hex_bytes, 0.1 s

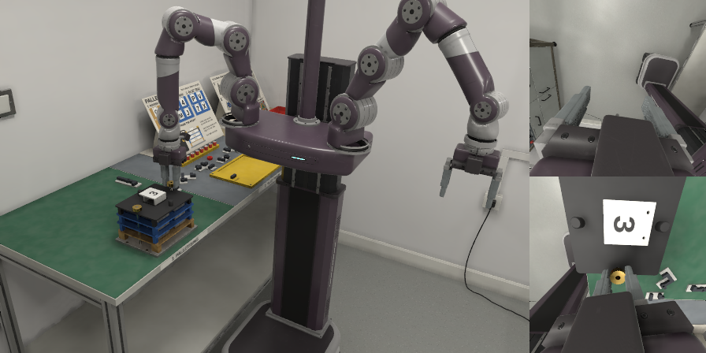R -279 659 1317, 0 100 -1, -96 0 27, 27. L 509 494 967, 0 100 0, -88 0 48, 94. Base. Camera 817, 2 43 90, 100 -4 0

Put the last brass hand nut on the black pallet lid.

800800800800800800FFF800800800800800800000800800800
